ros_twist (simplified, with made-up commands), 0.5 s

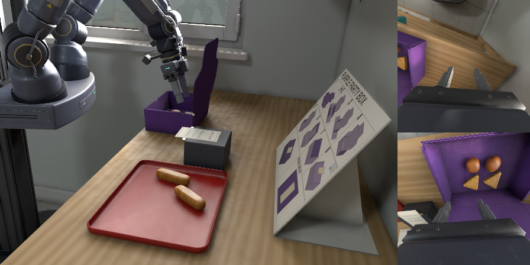R 515 -120 116, 32 -9 -94, 28 96 1, 64. L 498 220 109, 17 -1 -99, 1 100 -1, 50. Base. Camera 509 -1215 437, 5 92 -38, 100 -4 5

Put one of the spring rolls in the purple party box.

right_twist: {linear: {x: -0.045, y: -0.273, z: 0.033}, angular: {x: 0.10, y: 0.09, z: -0.14}}
right_gripper: {position: 0.056}
left_twist: {linear: {x: 0.000, y: -0.001, z: 0.000}, angular: {x: 0.00, y: 0.00, z: 0.00}}
left_gripper: {position: 0.050}
cmd_vel: {linear: {x: 0.000, y: 0.000}, angular: {z: 0.000}}
